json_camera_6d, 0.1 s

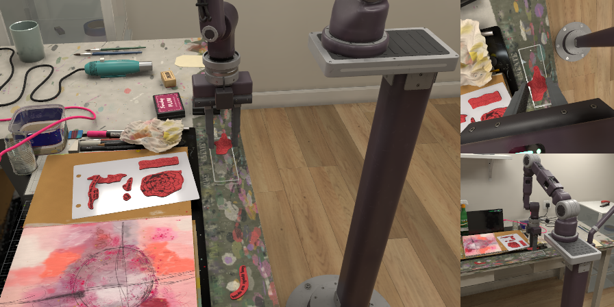R -15 -28 965, 0 80 59, 99 -8 10, 38. Camera 608, 0 -80 -60
{"arm": {"position": [-0.015, -0.028, 0.965], "rotation": [-0.127, -0.588, 0.799, 0.992, -0.079, 0.100], "gripper": 0.038}}

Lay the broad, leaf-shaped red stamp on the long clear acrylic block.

{"arm": {"position": [-0.015, -0.016, 0.974], "rotation": [-0.128, -0.588, 0.799, 0.992, -0.080, 0.100], "gripper": 0.031}}
